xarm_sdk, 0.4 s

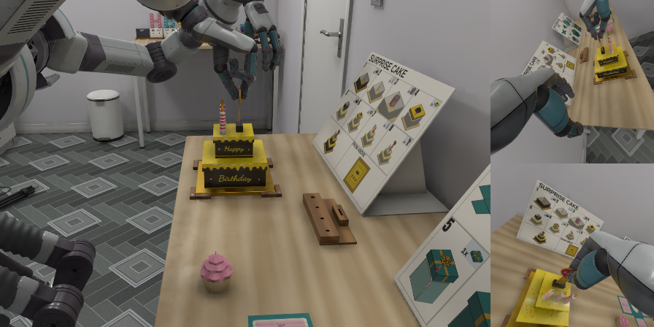R 615 -70 997, 11 -1 -99, 95 -29 11, 0, tips 22 48 152, 25 65 155, 9 55 78. L 716 240 1004, 0 0 -100, -37 93 0, 68, tips 22 -14 153, 30 -102 155, 6 -102 154. Base. Camera 487 -1012 1239, 14 91 -40, 99 -15 0
right.set_servo_cartesian([615.4, -70.5, 997.2, 173.8, -1.0, 73.2])
right.set_gripper_position(0)
right.move_thumb(21.7, 47.5, 152.5)
right.move_index(25.0, 64.8, 155.0)
right.move_middle(8.8, 55.4, 78.4)
left.set_servo_cartesian([716.3, 240.1, 1003.7, -179.8, 0.0, -158.1])
left.set_gripper_position(485)
left.move_thumb(21.6, -13.7, 153.4)
left.move_index(30.0, -101.8, 154.6)
left.move_middle(5.8, -102.3, 154.4)
base.move(0.0, 0.0, 0.0)

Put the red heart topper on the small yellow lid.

right.set_servo_cartesian([615.3, -70.5, 992.6, 173.8, -1.0, 73.2])
right.move_thumb(25.3, 61.1, 147.7)
right.move_index(27.0, 51.4, 150.0)
right.move_middle(8.9, 54.6, 79.0)
left.set_servo_cartesian([716.3, 240.3, 1003.4, -179.8, 0.0, -158.1])
left.set_gripper_position(489)
left.move_thumb(21.4, -13.8, 153.4)
left.move_index(30.0, -101.7, 154.6)
left.move_middle(5.8, -102.4, 154.4)
base.move(0.0, -0.1, 0.0)
